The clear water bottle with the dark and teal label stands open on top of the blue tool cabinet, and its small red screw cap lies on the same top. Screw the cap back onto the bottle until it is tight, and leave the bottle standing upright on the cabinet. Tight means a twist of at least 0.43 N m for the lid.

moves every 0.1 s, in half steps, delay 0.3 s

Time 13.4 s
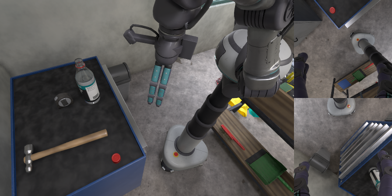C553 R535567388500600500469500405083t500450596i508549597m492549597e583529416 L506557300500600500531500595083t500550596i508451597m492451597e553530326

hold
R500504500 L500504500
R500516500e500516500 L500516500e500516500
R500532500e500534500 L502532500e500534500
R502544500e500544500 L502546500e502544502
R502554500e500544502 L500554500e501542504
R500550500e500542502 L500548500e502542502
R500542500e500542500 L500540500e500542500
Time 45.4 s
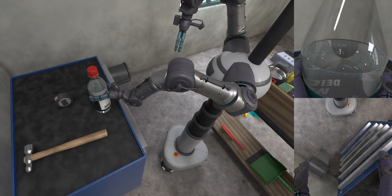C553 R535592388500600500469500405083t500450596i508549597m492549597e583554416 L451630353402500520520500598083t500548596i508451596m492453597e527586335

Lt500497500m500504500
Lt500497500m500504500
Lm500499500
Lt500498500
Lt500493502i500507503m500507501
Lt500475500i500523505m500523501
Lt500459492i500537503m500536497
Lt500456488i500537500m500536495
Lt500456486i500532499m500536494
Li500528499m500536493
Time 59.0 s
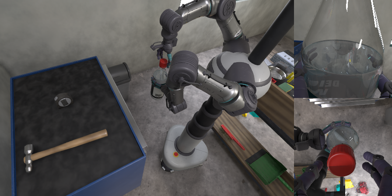C553 R521610379501600500453501588053t500467596i508532597m492531597e569564406 L520638381460500592592500540061t500535596i508462598m492462597e529583338

hold
hold
R502498500
R502496500
R502490500
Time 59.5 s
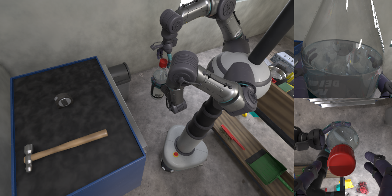C553 R521610379501600500453501588055t500467596i508533597m492532597e569564406 L520638381460500592592500540061t500535596i508461598m492462597e529583338

R502480500
R504466501
R512452503 L500496500
R529446510 L492490497500496500500
R546446518 L480484496500494500500
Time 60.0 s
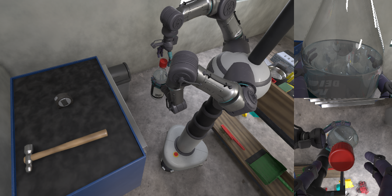C553 R521608379501600500453501588055t500467596i508533597m492532597e570564406 L520638381460500592592500540061t500535596i508461598m492462597e529583338

R560450522 L465472492500488500500
R561456524 L447460489500482500500
R550468518 L433450486500476502500e524454485
R533480512 L423444484500472502500e528454485
R517490506 L417442484500472500500e530458486
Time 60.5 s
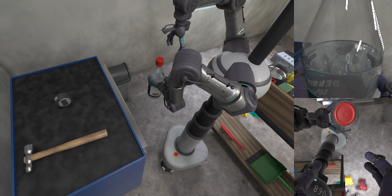C553 R531594383501600500453500588055t500467596i508533597m492532597e578557409 L514634379454500589589500546061t500535596i508461598m492462597e530579336

L416446481500470500500
L416456481500470500500
L416468481500468500500
L414482481498466502500
L413490483498466502500
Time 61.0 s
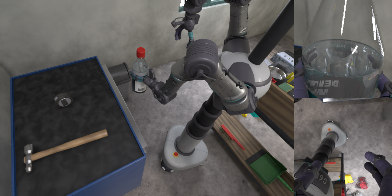C553 R537590385501600500453501588055t500467596i508533597m492532597e585553413 L492620375434499575575500566061t500535596i508461598m492462597e536569332

L413496483500466500500
L411498483500464500500
L413500483500466502500
L415502483500468502500
L421510484498470500500
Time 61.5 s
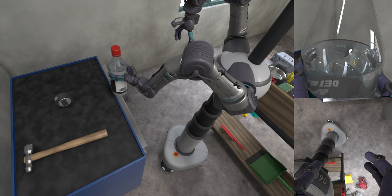C553 R537590385501600500453501588055t500467596i508533597m492532597e585553413 L468617370414499552552500586061t500535596i508461598m492462597e535571334

L427518487498472500500
L441528489500478500500
L455534492500484500500
L470534494498490500500
L484530496498494502500
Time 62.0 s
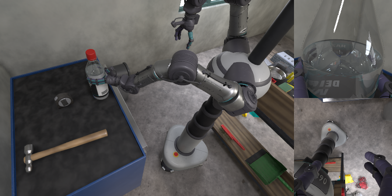C553 R537590385501600500453500588055t500467596i508533597m492532597e585553413 L447620365404499526526501596061t500535596i508461598m492462597e529583339

L494524497
L500516500
L502508500
hold
L502502500500500498500
